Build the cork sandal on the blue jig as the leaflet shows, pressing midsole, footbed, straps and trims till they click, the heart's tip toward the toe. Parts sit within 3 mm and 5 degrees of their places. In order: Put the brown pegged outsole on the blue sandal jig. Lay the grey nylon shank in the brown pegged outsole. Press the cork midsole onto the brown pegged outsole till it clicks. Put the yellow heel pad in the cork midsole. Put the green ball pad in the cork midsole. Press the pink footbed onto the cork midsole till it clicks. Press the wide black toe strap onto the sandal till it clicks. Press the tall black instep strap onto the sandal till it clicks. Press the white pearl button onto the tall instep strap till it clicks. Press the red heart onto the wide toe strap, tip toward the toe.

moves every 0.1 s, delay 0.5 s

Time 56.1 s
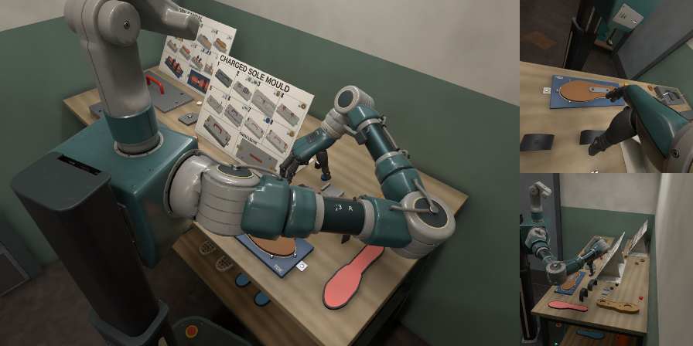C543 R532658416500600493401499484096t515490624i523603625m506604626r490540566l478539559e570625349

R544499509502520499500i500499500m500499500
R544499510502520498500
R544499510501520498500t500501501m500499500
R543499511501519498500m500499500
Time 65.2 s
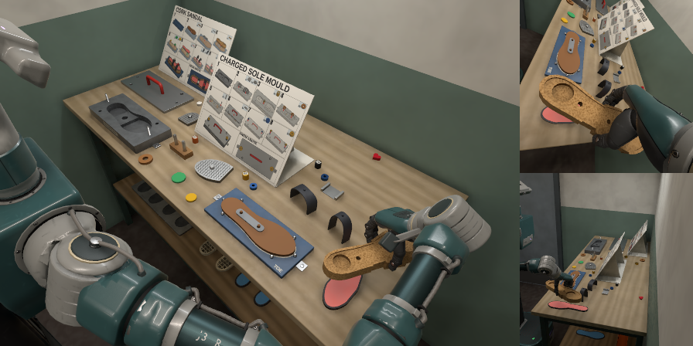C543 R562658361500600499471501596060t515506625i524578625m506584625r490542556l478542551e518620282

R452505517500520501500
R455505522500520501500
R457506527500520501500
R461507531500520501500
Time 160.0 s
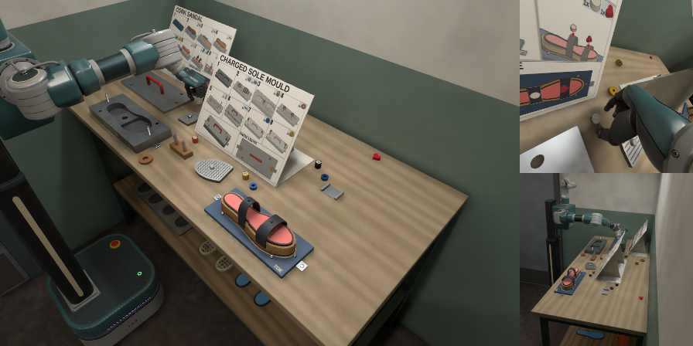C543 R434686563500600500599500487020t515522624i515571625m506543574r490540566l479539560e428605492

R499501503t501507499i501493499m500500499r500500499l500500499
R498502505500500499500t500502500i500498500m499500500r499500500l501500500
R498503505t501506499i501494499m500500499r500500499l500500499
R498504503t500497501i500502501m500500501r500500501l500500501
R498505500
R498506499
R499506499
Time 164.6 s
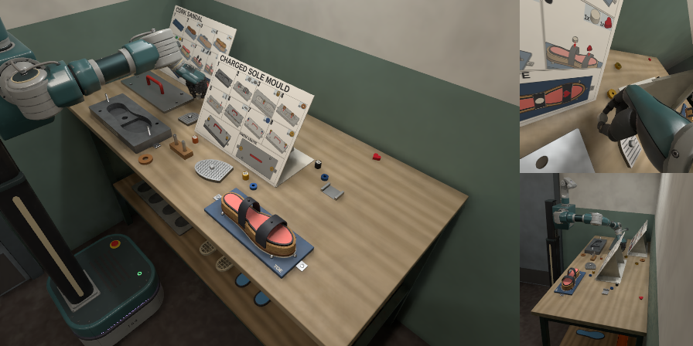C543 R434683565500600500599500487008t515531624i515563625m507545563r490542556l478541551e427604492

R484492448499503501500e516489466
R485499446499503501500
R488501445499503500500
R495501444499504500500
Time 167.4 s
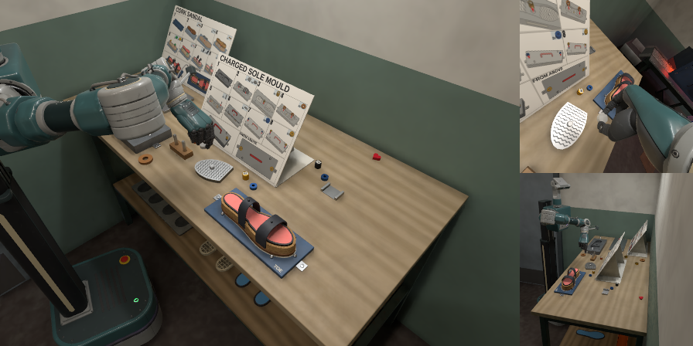C543 R457658448500600501584500446008t515531624i515563625m507545563r490542556l478542551e441587387

hold
hold
hold
hold
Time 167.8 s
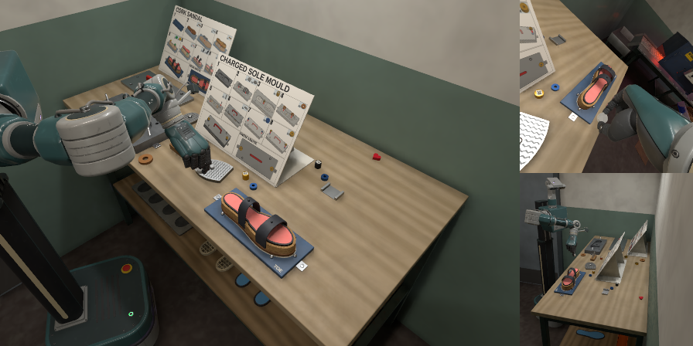C543 R458658426500600501577500437008t515531624i515563625m507545563r490542556l478542551e434586364

hold
hold
R500499500
R506499495500501500500
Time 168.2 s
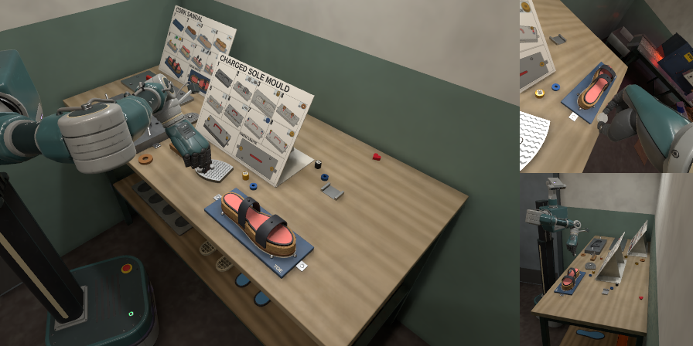C543 R458658427500600500578500437008t515531624i515563625m507545563r490542556l478542551e433587364

R515499489500502500500
R525499482500503500500
R533499478500503500500
R537499475500504500500
R539499474500504499500e495503489
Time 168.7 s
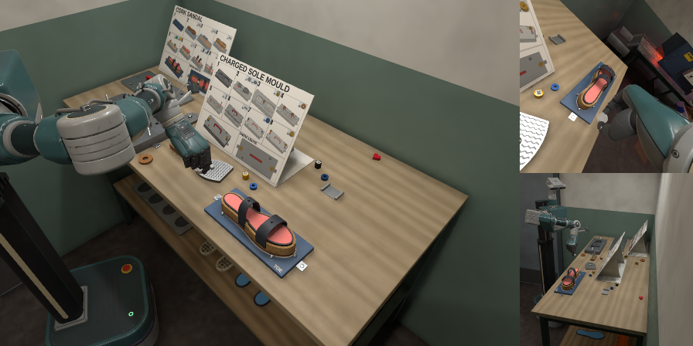C543 R458658427500600500578500437008t515531624i515563625m507545563r490542556l478542551e433587363

R539498473500504499500e496502492
R537498474500504499500e497502494
R530504479499503499500
R522510485499502499500
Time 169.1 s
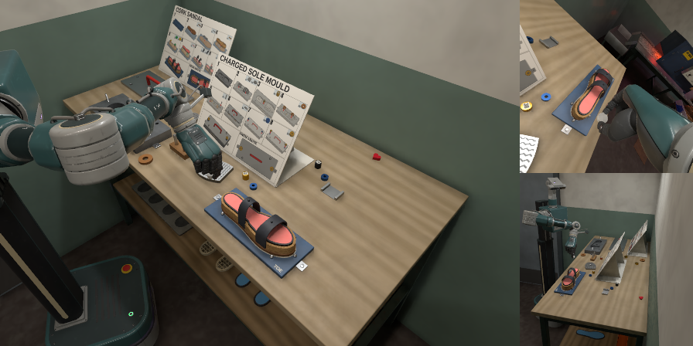C543 R466658421500600500576500435008t515531624i515563625m507545563r490542556l478542551e432588358

R511511493
R503508498
R498504501
R498502501
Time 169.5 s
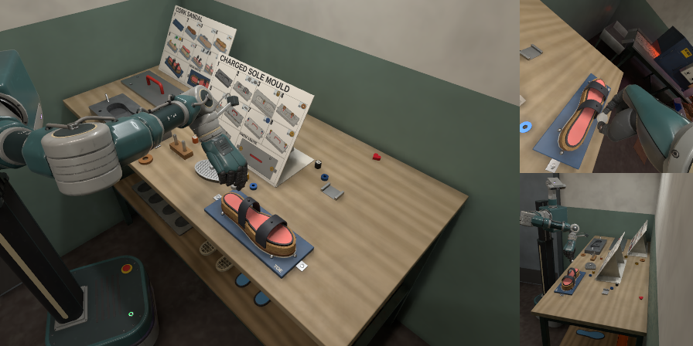C543 R484658410500600501571501430008t515531624i515563625m507545563r490542556l478542551e430589354

hold
hold
hold
hold
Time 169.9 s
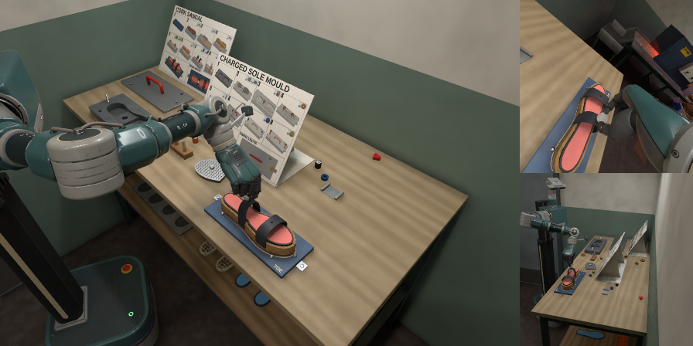C543 R491661406500600500570500429008t515531624i515563625m507545563r490542556l478542551e431591355

Rt502514496m500500499r500501500
R498499502
hold
hold
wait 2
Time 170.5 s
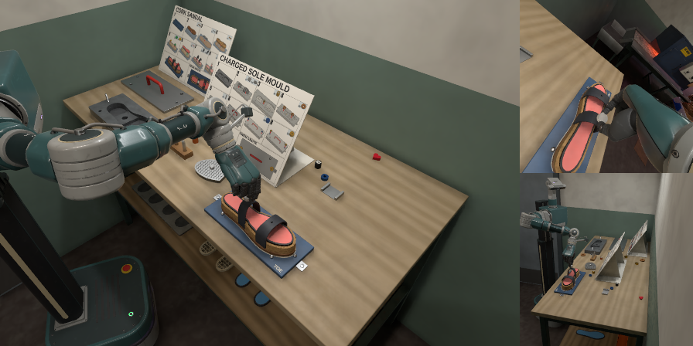C543 R491662406500600500570500429008t515531624i515563625m507545563r490542556l478542551e431592355

R499501501500500499500
R500502502
R500504502500500499500
R499504502
R499505501
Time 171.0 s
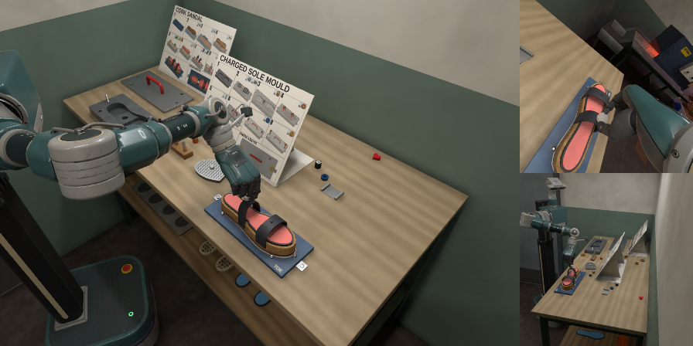C543 R491662406500600500570499429008t516532624i515563625m507545562r490543556l478542550e431592355

R499505500
R499506500
R498506500
hold
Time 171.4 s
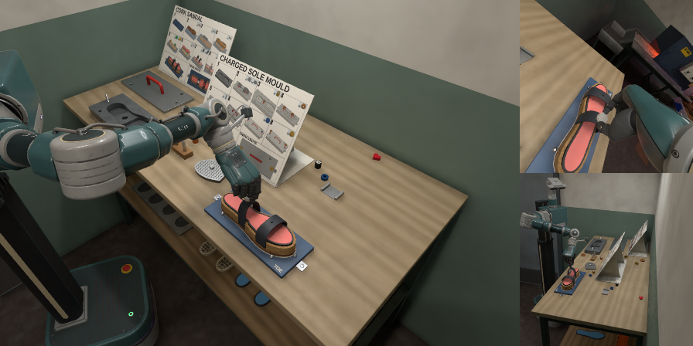C543 R491663406501600500570499429008t516532624i515563625m507545562r490543556l478542550e431592355

R499499501
hold
hold
hold
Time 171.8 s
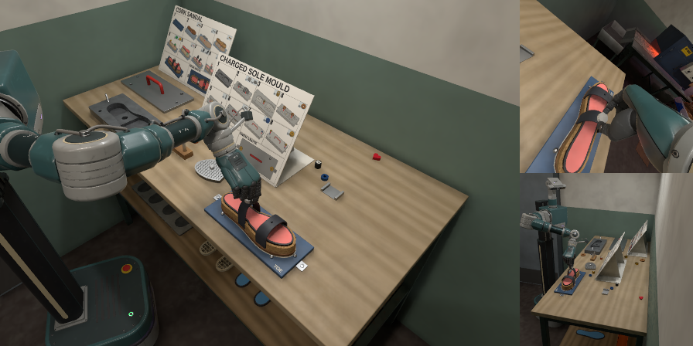C543 R491665406502600500570499429007t516532624i515563625m507545562r490543556l478542550e431593356

hold
hold
R498501501t501509497i502490497
Rt500503499i500497499
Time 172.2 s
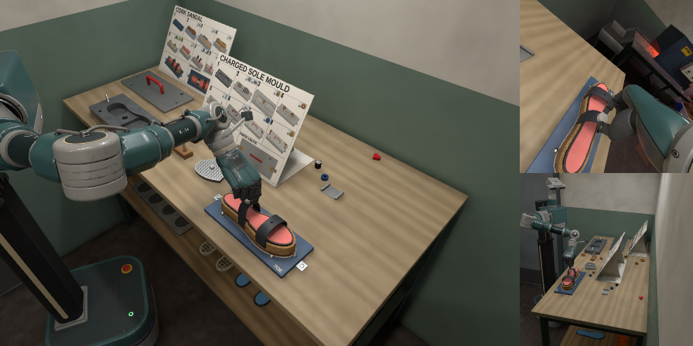C543 R491665406502600500570499429007t516532624i515563625m507545562r490543556l478542550e432593356

Rt500499500i500501500
R499498501t500499500i500501500
R500488502t500498500i500502500
R505478505501500499500t500497500i500502500
R518478515504499496500t500496500i500504500
R532486526506498494500t500496500i500502500m500499504r500499502l500499501
R540496532507497493500t500497500m500498507r500500504l501498505e514503528
R539501532507497493500m500499509r500499504l500498504e513504528
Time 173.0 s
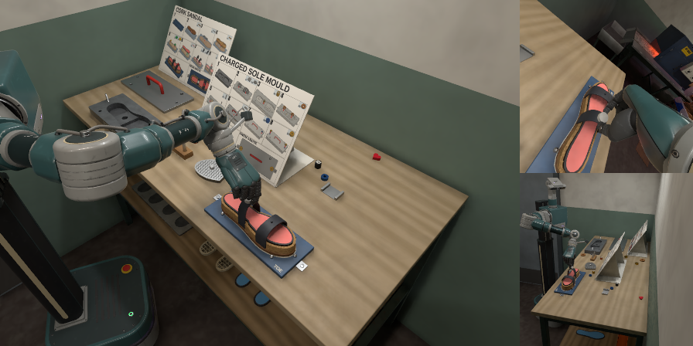C543 R491665407502600500570499429010t515530624i515565625m507545562r490543556l478542550e432593356

R529507524506498494500r500498506l501499506
R518510516504498496500m500500502r500498505
R507508507m500500502r500500503l501500504
Rm499500502r500500502l500500502
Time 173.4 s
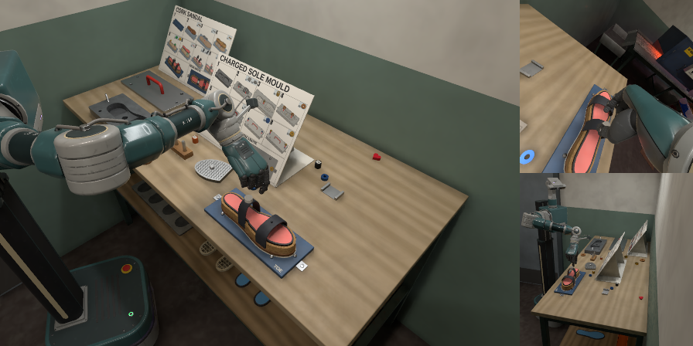C543 R498658412506600505571499430015t515526624i515569625m507544563r490543556l478542551e433592359

Rr500500502
Rm500501502
hold
hold
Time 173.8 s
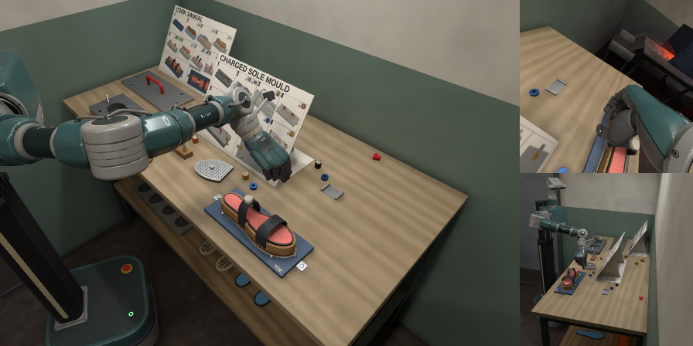C543 R511661423512598513573500432016t515525624i515569625m507543571r490541563l479539557e437594369

R499499500
hold
R499499500
hold
hold
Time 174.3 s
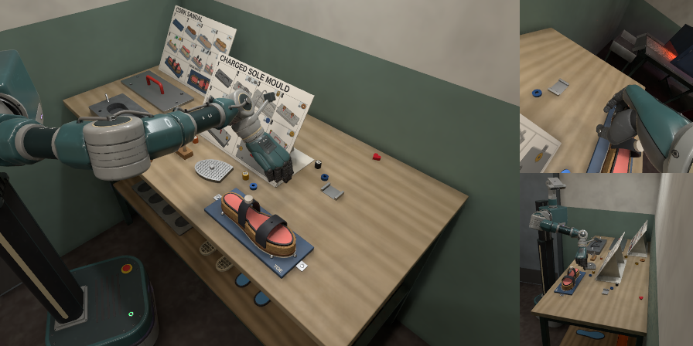C543 R512662424513598513573500432016t515525624i515569625m506543574r490541566l479539559e437595369

R490497494498500502500t500504500i500496500
R480494486495500504500i500495500
R469491477493500507500i500495500
R462491473491500509500t500503500i500495500e489490479
R462496473493500507500t500503500i501495500e488493477
R466503477495500505500t500503500i501495500e489497479
R477506484t500503500i501495500
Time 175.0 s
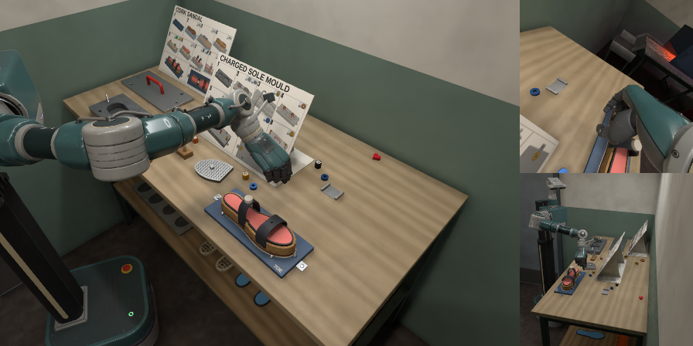C543 R510661422511599512573500432014t515527624i515567625m507544574r490541566l479539559e437595368

R488503492t499503500i500495500
R495501497t499503500i500495500
Rt500503500i501494500
Rt500504500
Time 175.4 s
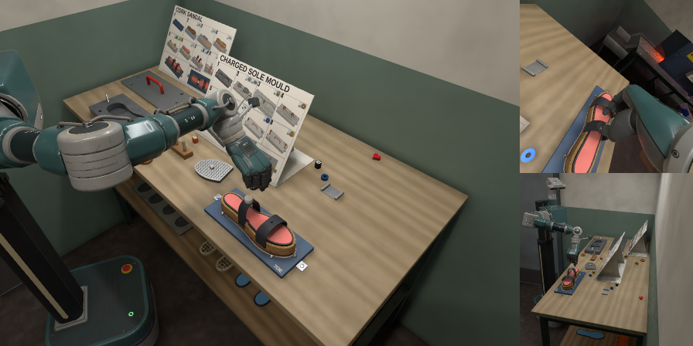C543 R496659410502600502574500432007t515531624i516561626m507544574r490541566l479539559e433591359

Rt500504500
Rt500504500
Rt500504500
R498500501t500504500
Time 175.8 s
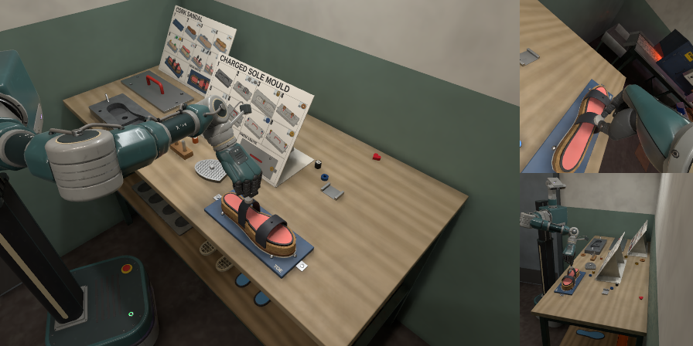C543 R492661407500600500574500432000t515534624i516555626m507544574r490541566l479539559e430592354

R498502500t500505500
R498504499t501507498i501491497m500500499r500500499
R498505499t502519492i503479491m500500497r500500497l500500498
R498505500t504528486i506470484
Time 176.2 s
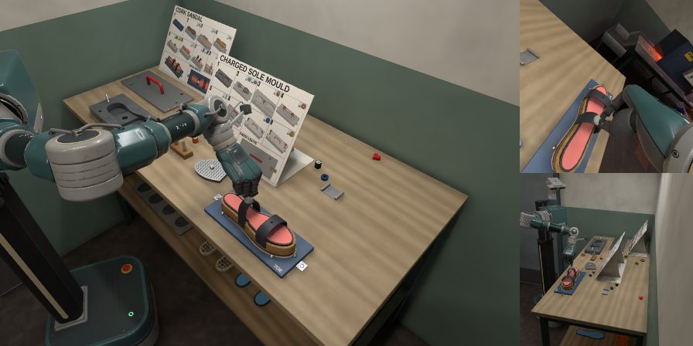C543 R491661407500600500574500432000t515538624i517552626m507544574r490541566l479539559e430592354

R498505501m500500497r500500497l501500497
R499506501t505530484i506469482m500500497r500500497
R499508500t506531483i507468481m500500497l501501498
R499499500m500500497r500500497l500500498
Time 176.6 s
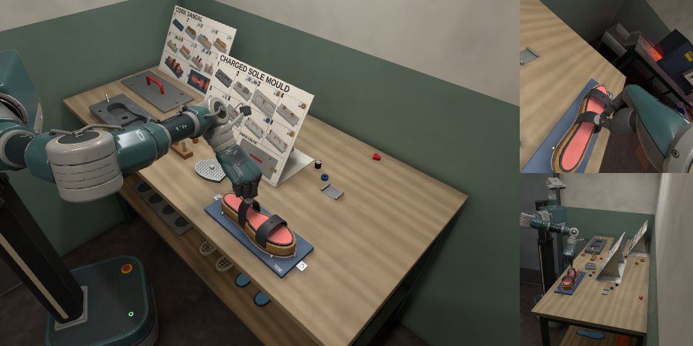C543 R491662406500600500574500432000t515541625i517552626m507544574r490541566l479539559e430592354

Rt507530484m500500497l500500498
Rm500500497r500500497l500500498
Rm500500497l500501498
Rt508528485i506470482m500500497r499501498l500501498
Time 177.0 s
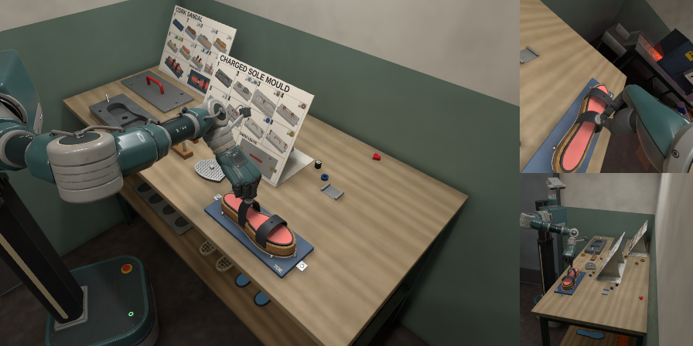C543 R491663406501600500573500432000t512543623i517549625m507544570r490541561l479540556e431593354

Rm500501498
R498497500t508529485i506469482m500501498l500501499
R498494500r500501499l500501499
R499490501
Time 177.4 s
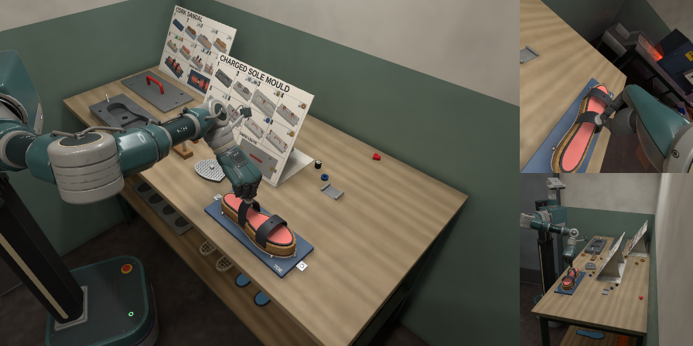C543 R491663406500600500573500432000t511544623i517549625m507544566r491541558l479540553e430593354

R499488501t507519492i503480490m500500501r500501499
R499489501t507516494i503483492m500500502r500501501l501499501
Rt507517493i503482491m500499502r500500502
Rt508523490i504477488
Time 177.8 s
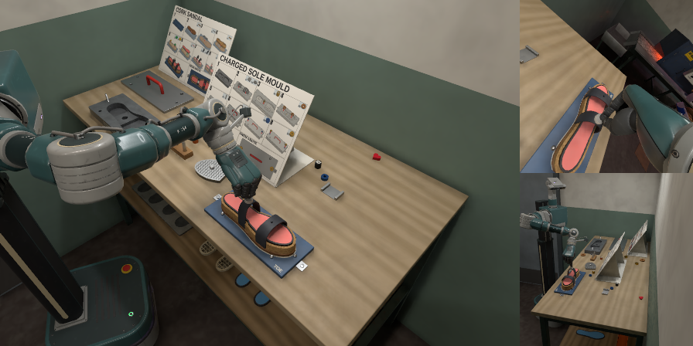C543 R491662406500600500574500432000t510544623i518548625m507545563r490541557l478541552e430593354

Rt509531484i506470482
Rm500501499r500501499
R501498503501500499500r500501498l500501499
R507495507502500498500t507501501i499504502m500500501r500500501l500500501
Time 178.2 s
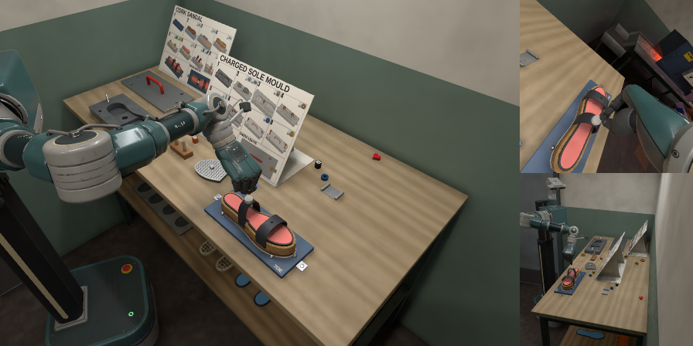C543 R491658406500600500574500432000t510543623i517548625m507545564r490542557l478541552e430592353

R517495514503500497500t507503500i500500501m500499502r500499502
R527497522505499495500t510520490i504484490e511500520
R532499528506499494500t507495503i499508504m500499500r500500499
R534499528506499493500t506493504i498510504m500499503r500499502l500499502
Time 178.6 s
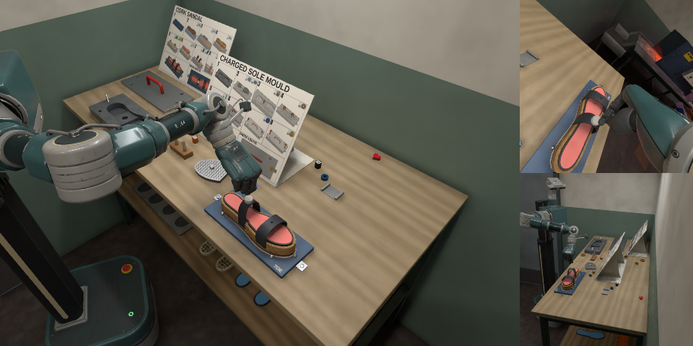C543 R491658406500600500573500432000t509553619i520535619m507545564r490542558l479541552e430592353

R529499524505499494500t507491504i498511504m500499505r500499504l500499503
R522499519505499495500t507492504i498510504m500499506r500499505l501499504
R513499512t507493503m500500505r500499504l501499504
Rm500500504
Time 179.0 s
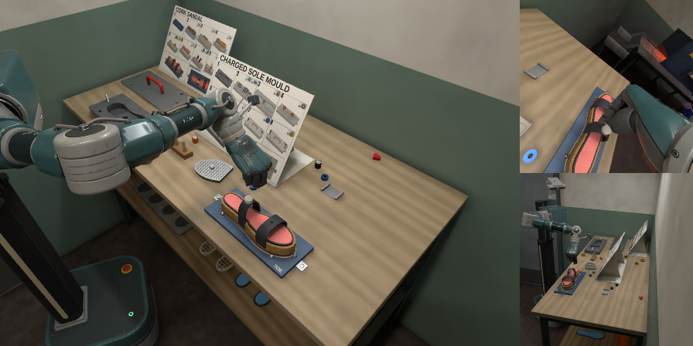C543 R500657413505600506574500433000t509553620i519537620m507545565r490542559l478541553e432592358

Rr500500502
Rt511527486i505478486m500500497r500501498l500501498
Rm500500497r500500497l501500497
R499499501t509518491i503485490r500500498l501500498
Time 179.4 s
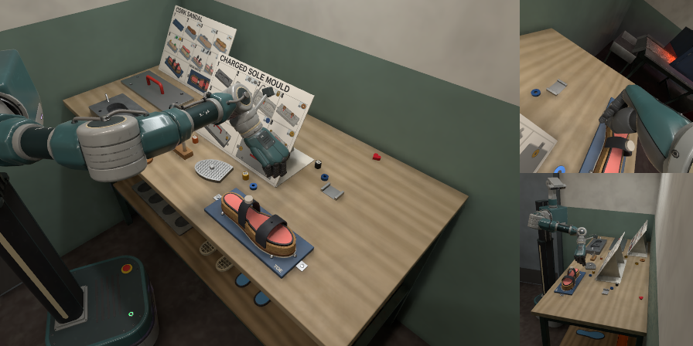C543 R511657423511598513575500434000t507548622i518541622m507543570r490541563l479539557e436593367

Rt507504499i499506503m500499499
Rt501474507i496539510m500499501r500500501
Rt504453507i495558507r500500502l500500501
Rt505442503i496561502m500500502l500500502
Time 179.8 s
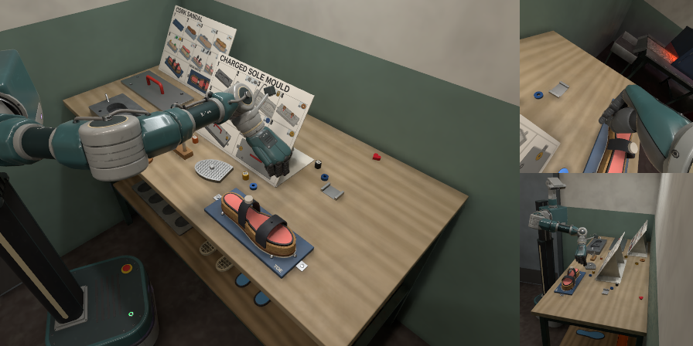C543 R512657423512598514575500434000t508552620i519537620m506544572r490541564l479539558e437594368

Rt506462499i499535496m500500502r500500502
Rt504477496i501516496r500500502l500500502
Rt502489497
hold
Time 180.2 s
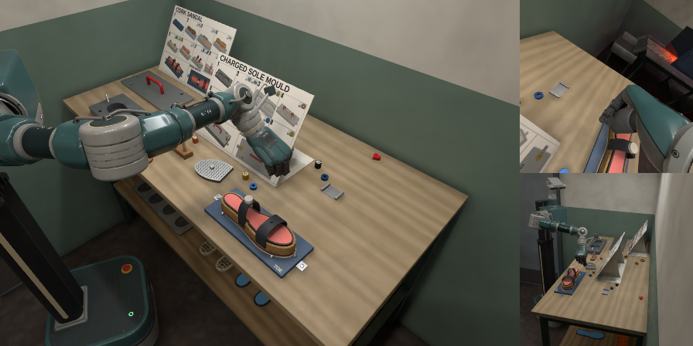C543 R512657423512598514575500434000t508543623i517554626m506544572r491540563l480539556e437594368

hold
Rt500499500
hold
B501498502
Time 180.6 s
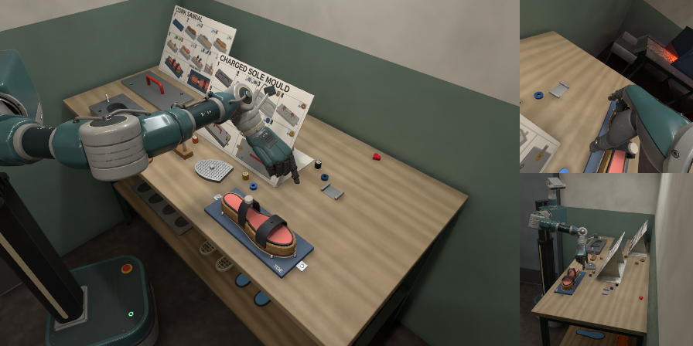C543 R512657423512598514575500434067t515492624i515604624m506544574r491540565l479539559e437594368

B504493505
B508485511
B513478516
B516471521
B520466525
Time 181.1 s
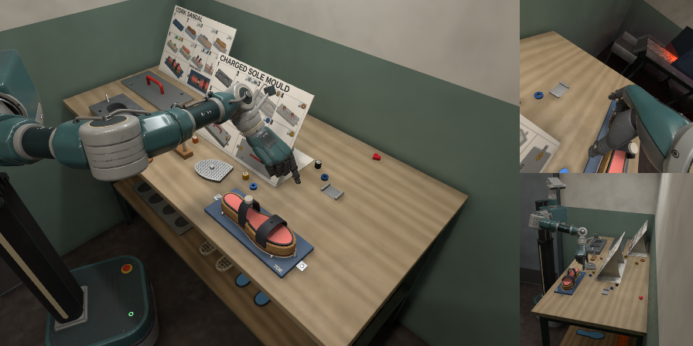C543 R512657423512598514575500434072t515488623i516606624m506544574r491540566l479539559e437594368

B523460529
R498499501 B526456533
B528452536
B530449538
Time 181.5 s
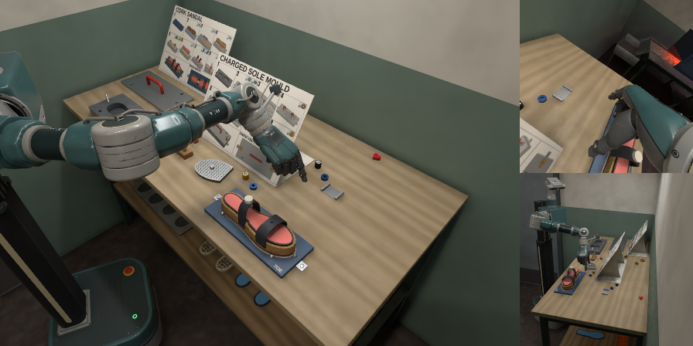C543 R516657425512598514577500436072t515488623i516606624m506544574r491540566l479539559e443594367

B531447540
B532446541
B533446541
B533446540
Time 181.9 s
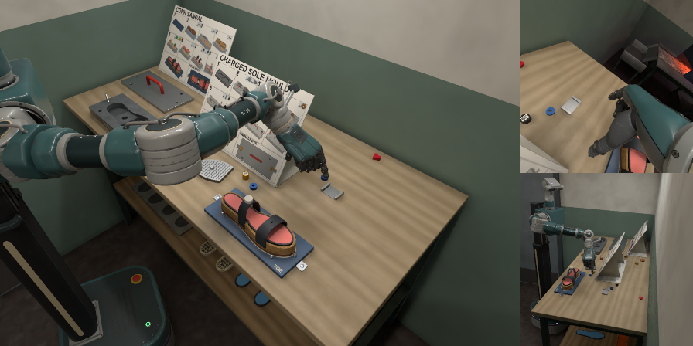C543 R532657429510598515582500443072t515488623i516606624m506544574r491540566l479539559e461594365

B531447539
B529450538
B527453535
B525457532
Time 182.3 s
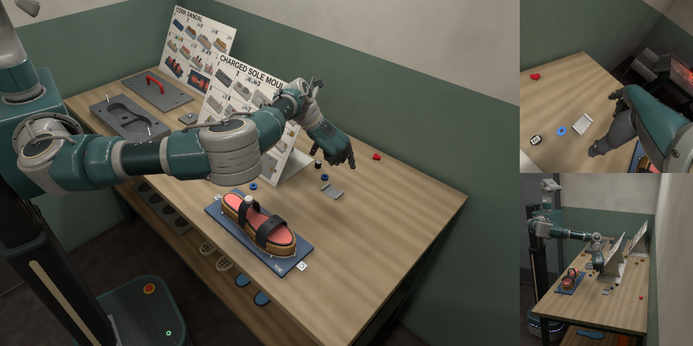C543 R548657435509598516587500451072t515488623i516606624m506544574r491540566l479539559e487594365

B522462528
B519468524
B515474519
B511480515
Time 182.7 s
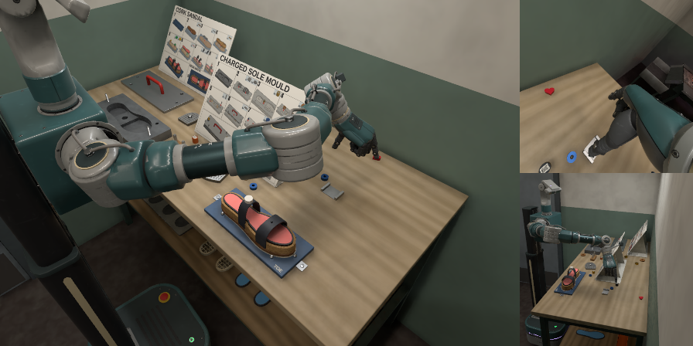C543 R568657445506598517593500463072t515488623i516606624m506544574r491540566l479539559e513594368

B507487510
hold
hold
hold
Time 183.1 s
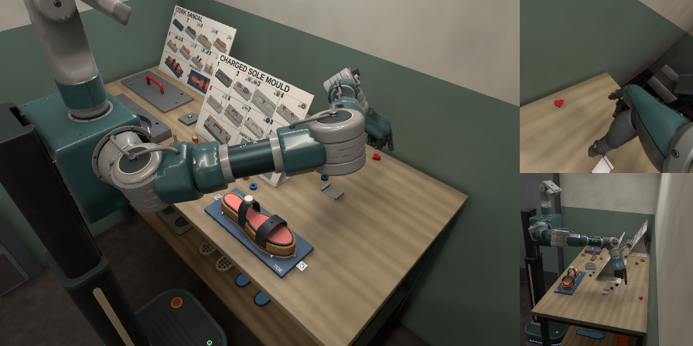C543 R579657453505598517595500470072t515488623i516606624m506544574r491540566l479539559e531594371

hold
hold
R505504508502500499500t500505502i500498501
R509509517504499499500t500508502i499493502
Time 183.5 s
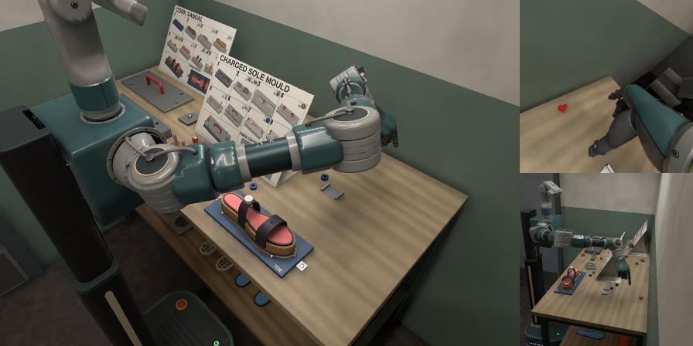C543 R583657456505598517596500472072t515488623i516606624m506544574r491540566l479539559e538594373

R515515528506499498500t500513501i499489501
R519519534508499497500t500512499i500488501
R521525536509498497500t500510495i500489495
R520532533508498497500t500509490i500489488e493524532
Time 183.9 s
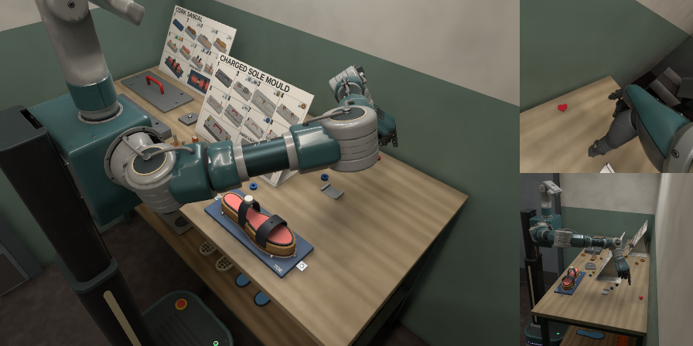C543 R582657456505598518596500472072t515488623i516606624m506544574r491540566l479539559e538594373

R515540526507499497500t501511484i501488483
R509544518t501510486i502490487
R504543509503500498500t499504497i500499499
R501538503t499508498i500494499m500500498r499500498l500500499
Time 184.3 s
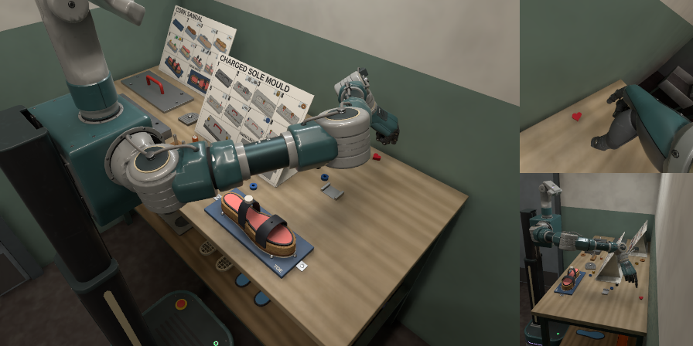C543 R589664468507596526596500473050t515503624i515592625m506544574r491540566l479539559e537599381

R499525500t500502498i500498498m500500501r499500500l500500501
R498513500t500503498i500497498m500499500l500500499
R499504500t501512496i502489495m500500498r500500498l500500498
R499501499500500500500t500500499i500500499m500500501r500500501l500500501
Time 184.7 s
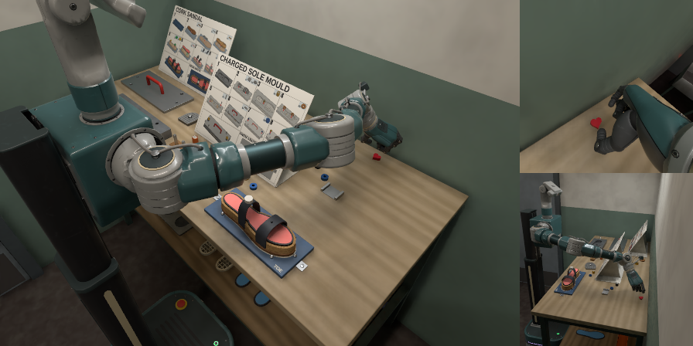C543 R595681478508594533597500475029t516516608i516577608m506544574r491540566l479539559e535610393

Ri500503500m500500501r500500501l500500501
R498499499t500493501i499507502
R498499500
hold
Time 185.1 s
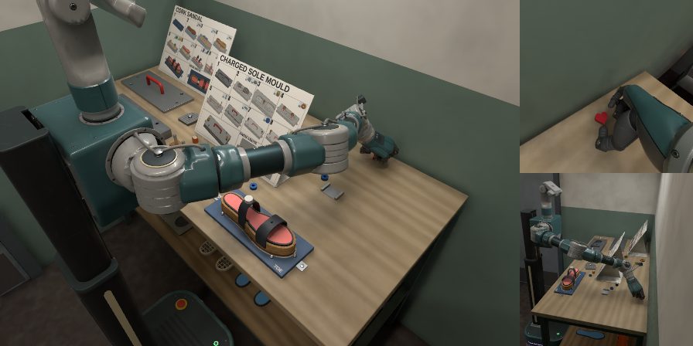C543 R596690479509593535597500475024t516520607i516574608m506543574r490540566l479539559e533618396

Rt500502500i500498500
R500500501i500497499
R501500503500501500500i500498500
R501502503i500499500
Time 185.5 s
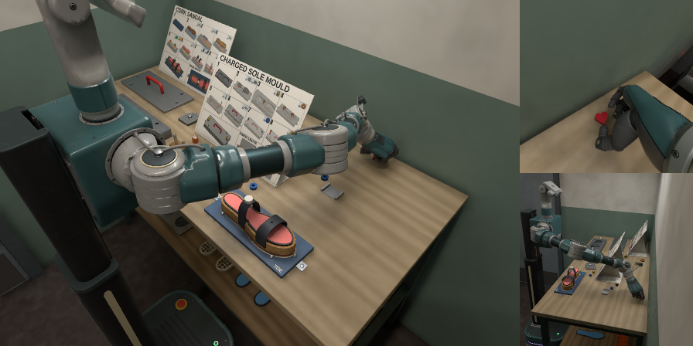C543 R596690479509593535597500475024t516520606i517574608m506543574r490540566l478539559e533618396

R499504502t500498500
R499505500t501500500
R498505499
R498505499
R498505499
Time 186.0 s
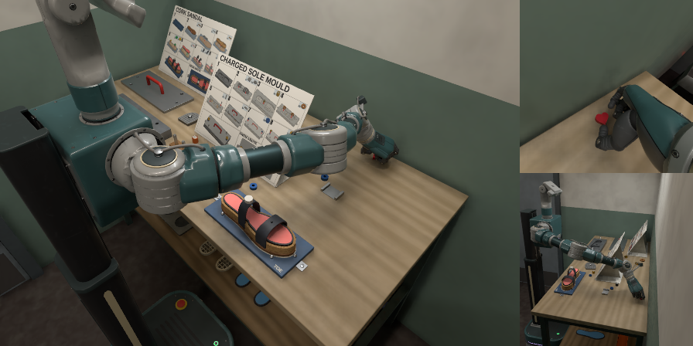C543 R597691479509593535597500474022t516521606i517572607m506543574r490540566l478539559e532619397

R499505500e496503507
R498505500
R498505500
R498505499
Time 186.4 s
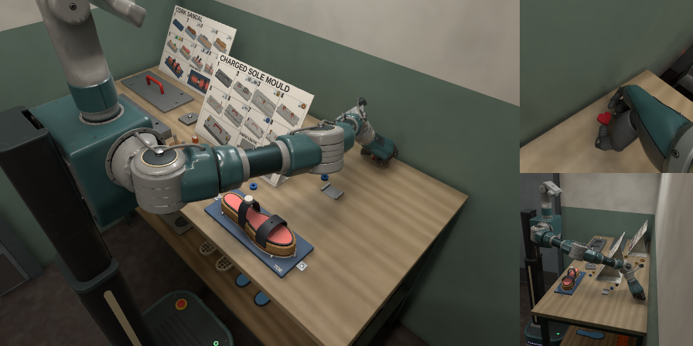C543 R597692480509593535597500474022t517521606i517572607m506543574r490540566l478539559e532620398

R498499499
Rt499499501
Ri500501501
hold
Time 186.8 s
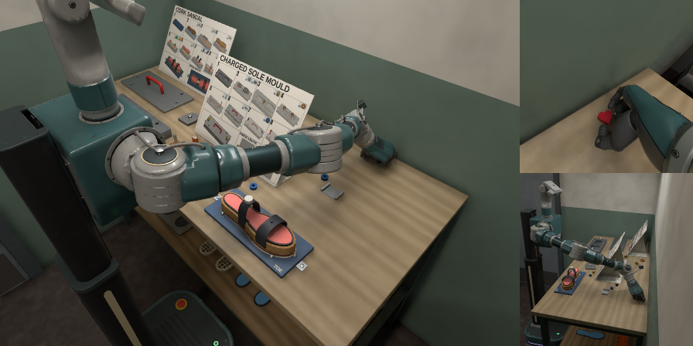C543 R597695480509593535597500474021t517522606i517572607m506543574r490540566l478539559e531621400

R498499500
hold
Rt500504500i500496500
Rt500505500i500495500
